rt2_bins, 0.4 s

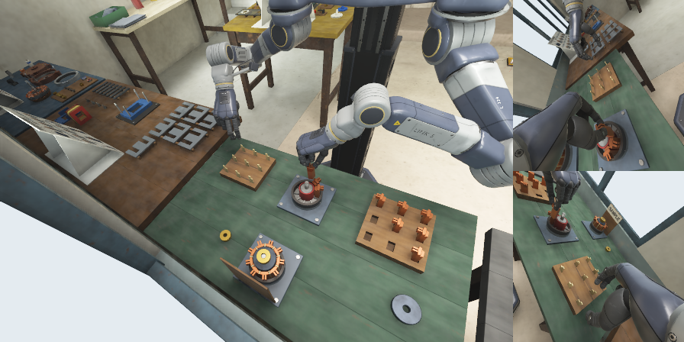R 345 -296 928, 0 0 -100, 87 50 0, 52, tips 15 14 124, 24 81 126, 6 81 125, -10 40 66, -21 39 59. L 382 -6 923, 12 0 -99, -18 98 -2, 0, tips 16 -36 124, 16 -56 126, 7 -45 63, -10 -43 56, -22 -42 51. Base. Camera 780 165 1441, -46 -45 -77, -53 83 -17

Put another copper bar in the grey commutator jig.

0 128 128 128 128 128 128 118 128 128 128 128 128 128 128 128 128 128 128 128 128 128 128 127 128 115 126 117 129 254 128 131 129 127 125 129 128 128 128 128 128 128 128 128 128 128 128 128
